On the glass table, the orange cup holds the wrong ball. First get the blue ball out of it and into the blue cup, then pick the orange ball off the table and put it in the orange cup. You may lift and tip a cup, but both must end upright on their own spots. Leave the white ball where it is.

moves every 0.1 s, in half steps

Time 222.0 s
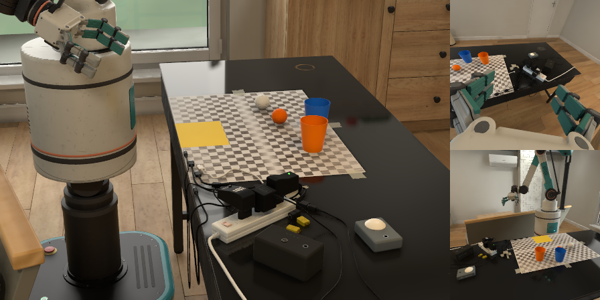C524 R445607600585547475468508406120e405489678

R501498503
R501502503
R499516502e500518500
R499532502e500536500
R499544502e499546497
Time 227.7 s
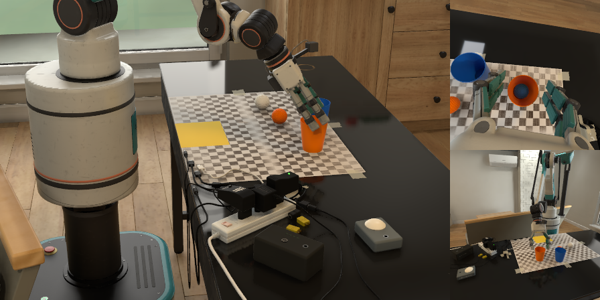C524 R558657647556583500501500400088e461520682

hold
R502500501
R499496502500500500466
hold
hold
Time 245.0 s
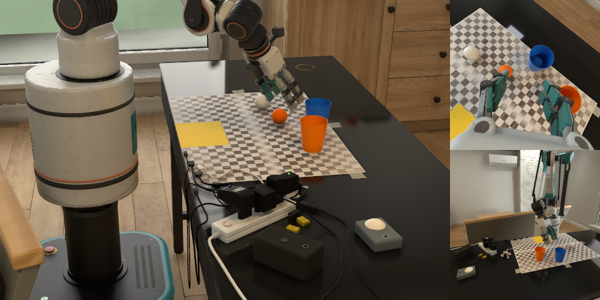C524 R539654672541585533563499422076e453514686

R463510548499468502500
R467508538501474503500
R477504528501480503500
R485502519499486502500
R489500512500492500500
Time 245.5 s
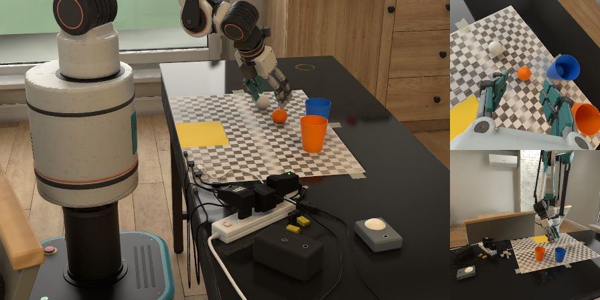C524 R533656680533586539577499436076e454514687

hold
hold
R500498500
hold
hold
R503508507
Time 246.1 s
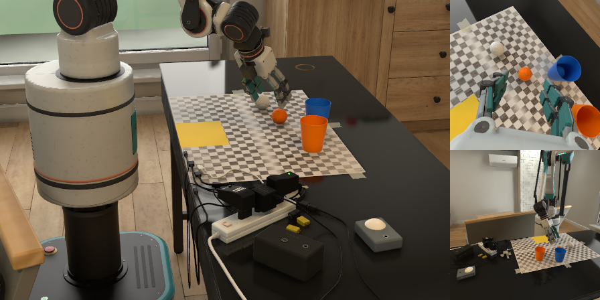C524 R533656680533586540577500437076e454515687

R508522513500500500492
R514536519
R516544523500500500487
R518544524
R515540520
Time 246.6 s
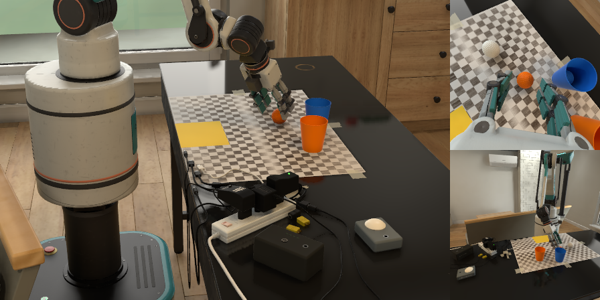C524 R537667685533586540577500437062e465521684

R510530514
R505518511
R501506506
hold
hold
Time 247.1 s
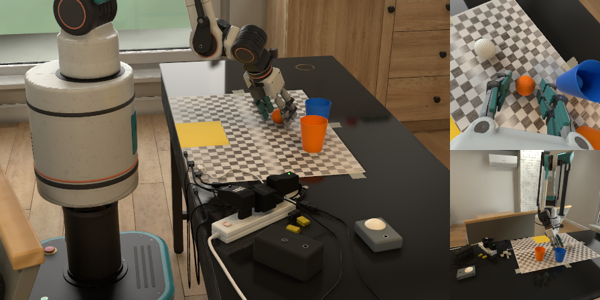C524 R539672688533586540577500437063e471525684

R499498502500500500468
hold
hold
hold
hold
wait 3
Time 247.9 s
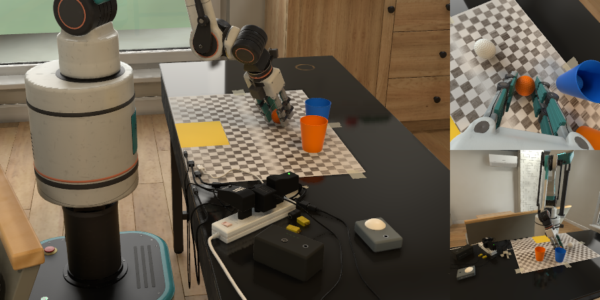C524 R539672688533586540577500437039e471525684

R498482499
R498464499500504500500
R497446501500512500500
R501432498500522500500
R508422481498528499500
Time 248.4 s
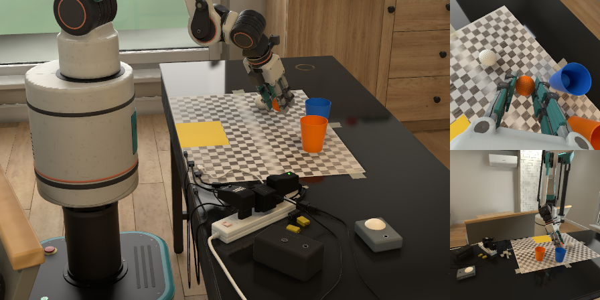C524 R539661687535586537571501430039e461517689

R514426461498532499500
R525448437500532500500
R534474417500532500500
R537488409498534499500
R534492410498534499500
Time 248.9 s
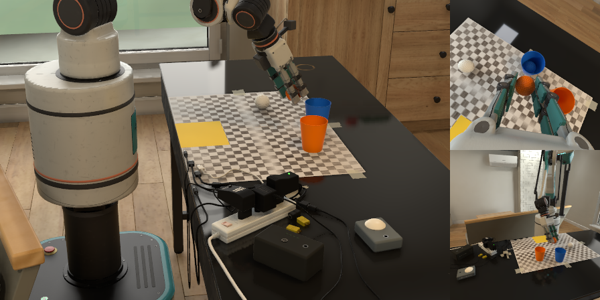C524 R547649669544586524547501412039e452513689

R532494413498532499500
R530496419498530499500
R525502430497524501500
R520506446497520501500
R512512467498514499500
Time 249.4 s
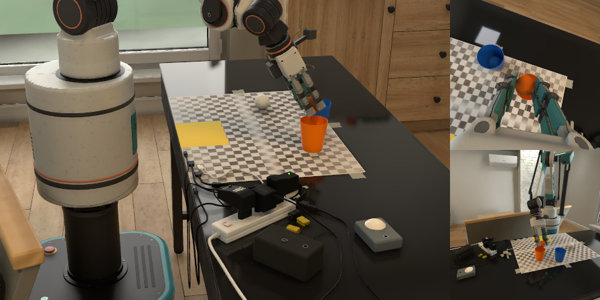C524 R555650649548587512524500403039e455516683

R505516486498508499500
R501510496
hold
hold
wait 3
R498496503
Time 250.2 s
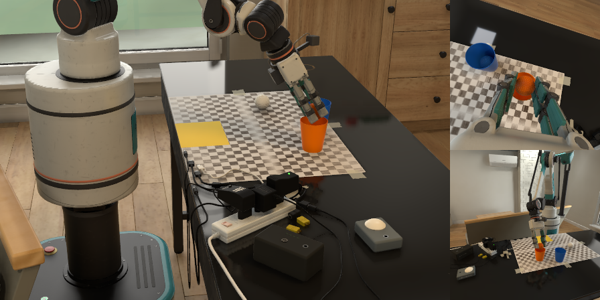C524 R556652647549587510520500402039e458518682

hold
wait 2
R497496501500500500523
hold
R499496502
hold
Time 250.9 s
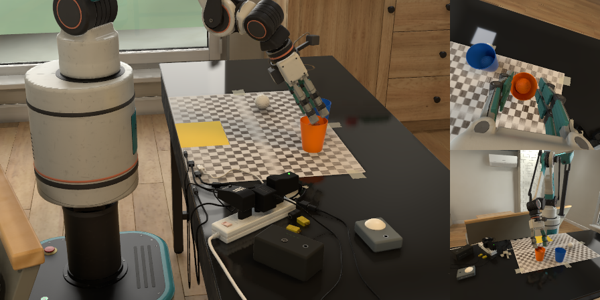C524 R556652647549587510520500402063e457517682

hold
hold
R497490501500500500507
R493476500
R488456499500500500515
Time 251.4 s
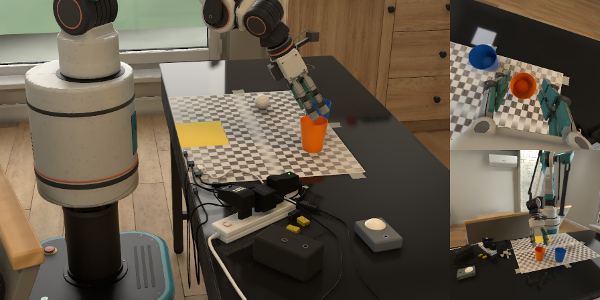C524 R555649647549587510520500402072e456516683

R484438499
R478428497500500500523
R471422497
R469426496499500497520
R471438497
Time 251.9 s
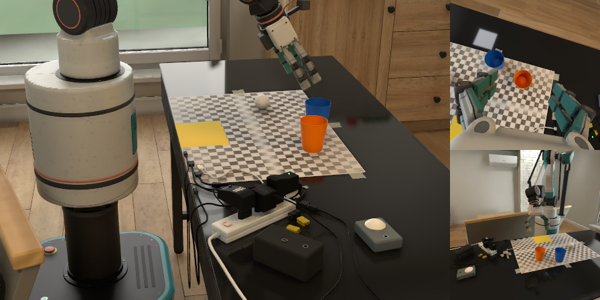C524 R548630645549587510520500402115e440509691

R476454496500500500509
R485468497
R491478499
hold
hold
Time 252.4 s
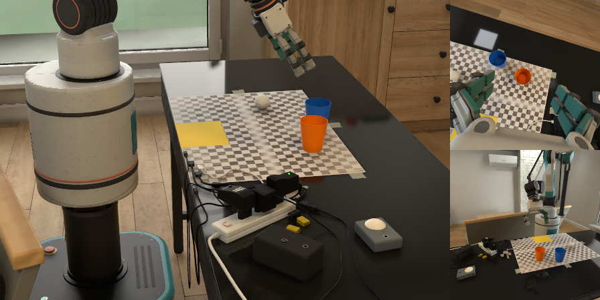C524 R545624645549587510520500402120e434506695

hold
hold
hold
hold
hold
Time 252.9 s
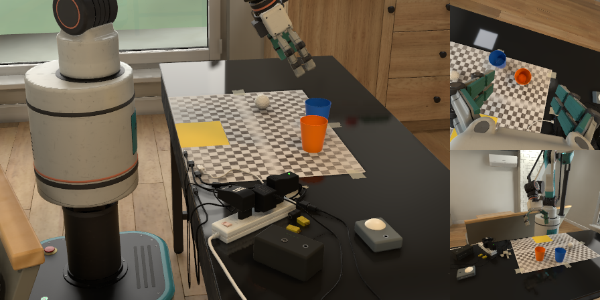C524 R545624645549587510520500402120e434506695

hold
hold
hold
hold
hold
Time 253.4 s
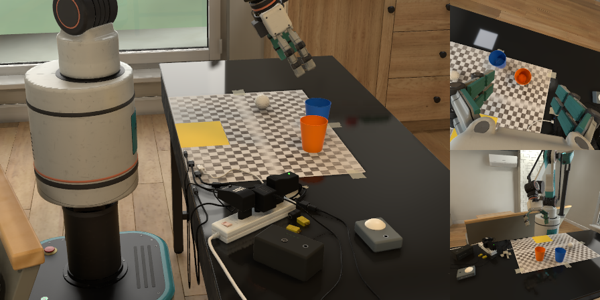C524 R545624645549587510520500402120e434506695

done
